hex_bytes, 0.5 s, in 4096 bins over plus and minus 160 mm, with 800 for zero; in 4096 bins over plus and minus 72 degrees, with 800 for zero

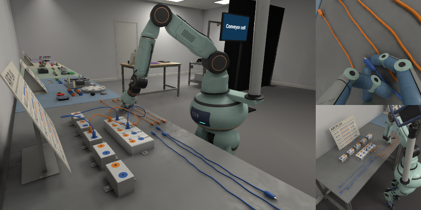R -220 375 1143, -47 75 47, 54 66 -52, 23, tips 0 29 102, 14 5 145, -14 5 145. Base. Camera 390, 0 30 95, 100 -1 0

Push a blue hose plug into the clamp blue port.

800800800800800800F1F8008008006E076074891C761748800800800
